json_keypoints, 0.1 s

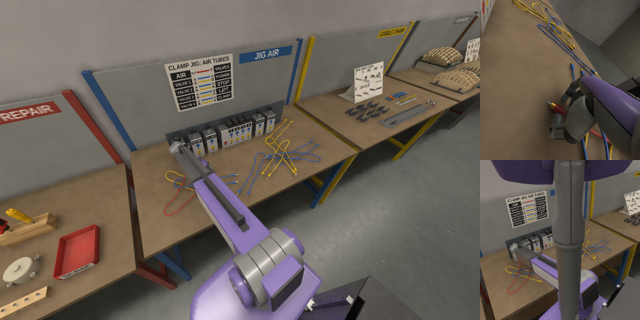R 672 -165 5, 2 -7 -100, -80 -60 3, 12, tips 17 26 104, 18 70 106, 7 37 87, -8 31 78, -18 32 70. Base. Camera 17 118 838, 51 -45 -73, -66 -75 0
{"arm": {"points": [670.4, -156.5, 124.6, 685.0, -155.6, 4.4, 659.6, -174.8, 5.4], "thumb": [17.0, 26.3, 103.7], "index": [17.6, 69.6, 105.5], "middle": [6.7, 36.6, 86.8], "ring": [-8.4, 31.4, 78.1], "little": [-18.1, 32.0, 70.2]}, "base": [0.0, 0.0, 0.000]}

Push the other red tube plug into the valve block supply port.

{"arm": {"points": [671.2, -157.4, 115.6, 685.8, -156.8, -4.5, 660.8, -175.7, -3.5], "index": [17.3, 70.1, 105.2], "middle": [6.6, 35.9, 86.2], "ring": [-8.4, 31.2, 77.4], "little": [-17.7, 32.3, 71.3]}}
